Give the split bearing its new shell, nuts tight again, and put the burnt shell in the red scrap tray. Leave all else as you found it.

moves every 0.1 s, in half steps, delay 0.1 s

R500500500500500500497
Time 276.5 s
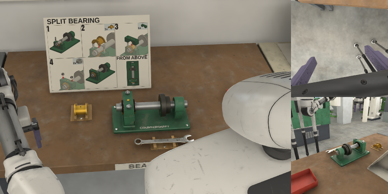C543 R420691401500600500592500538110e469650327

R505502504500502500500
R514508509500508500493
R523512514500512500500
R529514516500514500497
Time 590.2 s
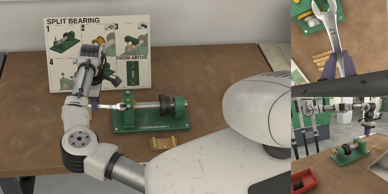C543 R461731483500600500499500400017e464678392

R487496521500486500500
R491496529500486500500
R495500534500486500500e518494535
R501502536500486500500
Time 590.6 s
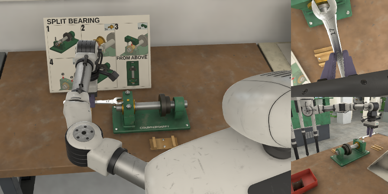C543 R458730488500600500509500400017e466678397

R505502535502488501500
R507502525
R505502516500496500500
R506502508
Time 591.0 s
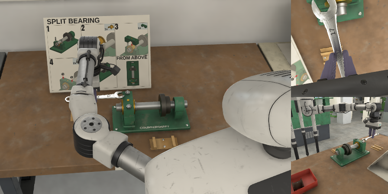C543 R459731494500600500516500401017e470678405

R503502505500500500500
R502500501
hold
hold
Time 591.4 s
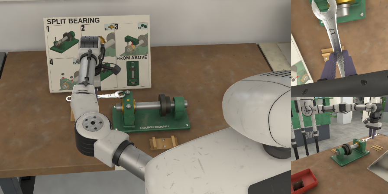C543 R460732495500600500516500401017e471678405

hold
R502500501
R504500501
R506498502
R505498504
R505498504
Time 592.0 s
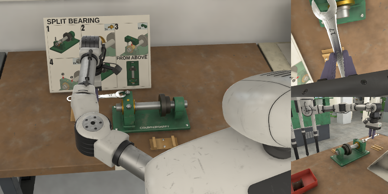C543 R461731495500600500516500401017e471678405

R508500502
R508500502
R509500505
R509498505
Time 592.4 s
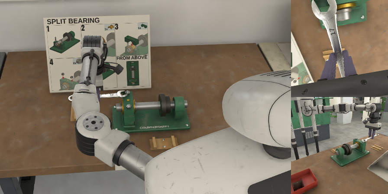C543 R462732496500600500516500401017e471678406

R510498503
R510498503
R510498503
R507500504
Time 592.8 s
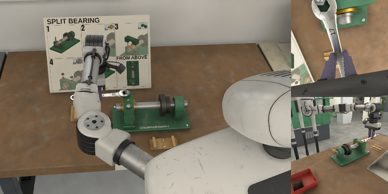C543 R464731497500600500516500401017e472678406

R505500504
R505500504
R507498504
hold
